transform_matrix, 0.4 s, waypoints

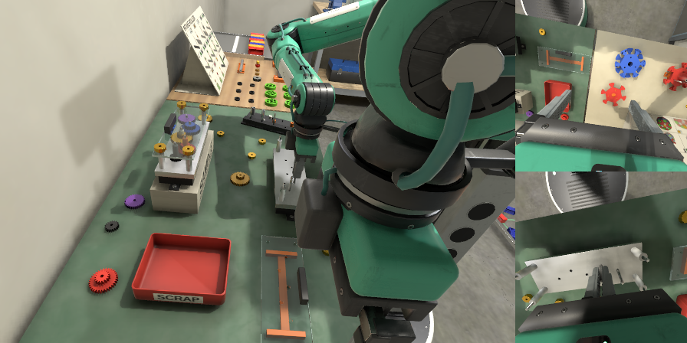R 378 40 78, 0 -1 -100, -1 100 -1, 5. L 435 522 320, 0 0 -100, 0 100 0, 110. Base. Camera 519 657 552, -5 -79 -62, -99 -2 10
right matrix: -1.000 -0.014 -0.004 0.378 -0.014 1.000 -0.006 0.040 0.004 -0.006 -1.000 0.078; gripper: 0.005
left matrix: -1.000 0.000 -0.002 0.435 0.000 1.000 -0.001 0.522 0.002 -0.001 -1.000 0.320; gripper: 0.110
base: 0.000 0.000 0.000

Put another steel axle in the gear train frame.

right matrix: -1.000 0.000 0.000 0.378 0.000 1.000 0.000 0.040 0.000 0.000 -1.000 0.070; gripper: 0.000
left matrix: -1.000 0.000 -0.001 0.435 0.000 1.000 -0.001 0.522 0.001 -0.001 -1.000 0.320
